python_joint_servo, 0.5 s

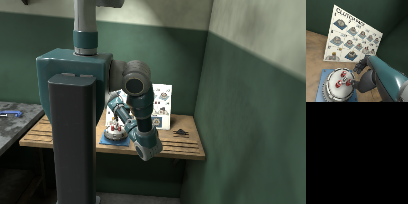R joints 12 13 -36 115 -21 -92 67, 503 -66 140, 19 5 -98, 85 -51 14, 24, tips 15 27 124, 24 67 125, 7 67 125, -10 40 66, -21 39 59. Torso joints 842. Base. Camera -720 -205 757, 92 -3 -38, 0 -100 9
arm.servo_j([0.214, 0.235, -0.637, 2.001, -0.367, -1.602, 1.164])
arm.gripper.move(0.024)
arm.move_thumb(0.015, 0.027, 0.124)
arm.move_index(0.024, 0.067, 0.125)
arm.move_middle(0.007, 0.067, 0.125)
arm.move_ring(-0.010, 0.040, 0.066)
arm.move_little(-0.021, 0.039, 0.059)
torso.move(0.842)
base.move(0.000, 0.000, 0.000)

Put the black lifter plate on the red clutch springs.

arm.servo_j([0.041, 0.328, -0.707, 2.062, -0.721, -1.233, 1.533])
arm.move_thumb(0.015, 0.028, 0.124)
arm.move_index(0.024, 0.066, 0.125)
arm.move_ring(-0.010, 0.040, 0.065)
